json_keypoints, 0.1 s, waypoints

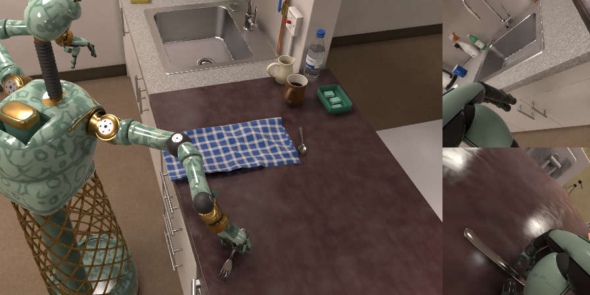R -19 -670 3, 0 0 -100, 11 -99 0, 10, tips 14 24 91, 15 55 92, 5 36 62. L 359 170 102, 0 0 -100, -99 17 0, 81, tips 13 11 103, 18 -89 104, 3 -89 105. Camera -709 -927 1173, 63 30 -72, 48 -88 5
{"right": {"points": [-19.1, -669.5, 123.4, -20.7, -654.9, 3.4, -17.5, -684.3, 3.4], "thumb": [14.1, 23.7, 90.9], "index": [14.6, 55.4, 91.8], "middle": [5.4, 36.3, 62.3]}, "left": {"points": [359.2, 170.1, 222.1, 309.6, 178.7, 102.1, 408.7, 161.4, 102.1], "thumb": [12.7, 10.5, 103.2], "index": [18.0, -89.1, 104.2], "middle": [3.3, -89.2, 105.4]}}

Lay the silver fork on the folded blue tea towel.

{"right": {"points": [-19.3, -669.6, 122.4, -21.0, -654.8, 2.4, -17.8, -684.5, 2.4], "thumb": [14.1, 23.5, 90.9], "index": [14.6, 55.8, 91.9], "middle": [5.4, 36.4, 62.5]}, "left": {"points": [359.4, 170.2, 222.1, 309.7, 178.8, 102.1, 408.7, 160.6, 102.1], "thumb": [12.8, 10.7, 102.8], "index": [18.0, -89.0, 103.8], "middle": [3.3, -89.4, 105.3]}}
